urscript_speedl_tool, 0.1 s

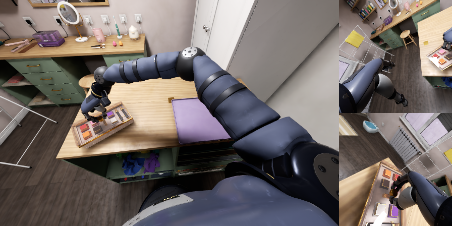R -331 444 323, -3 100 4, -92 -1 -38, 18, tips 15 29 124, 24 62 125, 7 62 125, -10 42 56, -22 42 51. L -514 222 73, 0 100 0, 60 0 -80, 96, tips 15 12 123, 21 -106 124, 4 -106 125, -13 -107 122, -28 -104 102. Camera 531, 0 78 62, 100 0 0

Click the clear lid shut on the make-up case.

speedl(in_tool([-0.004, -0.025, 0.008, 0.00, 0.00, 0.00]), a=5) # right
rq_move(247) # right
set_thumb([0.000, 0.000, 0.000]) # right
set_index([0.000, 0.000, 0.000]) # right
set_middle([0.000, 0.000, 0.000]) # right
set_ring([0.000, 0.000, 0.000]) # right
set_little([0.000, 0.000, 0.000]) # right
speedl(in_tool([0.000, 0.000, 0.000, 0.00, 0.00, 0.00]), a=5) # left
rq_move(0) # left
set_thumb([0.000, 0.000, 0.000]) # left
set_index([0.000, 0.000, 0.000]) # left
set_middle([0.000, 0.000, 0.000]) # left
set_ring([0.000, 0.000, 0.000]) # left
set_little([0.000, 0.000, 0.000]) # left
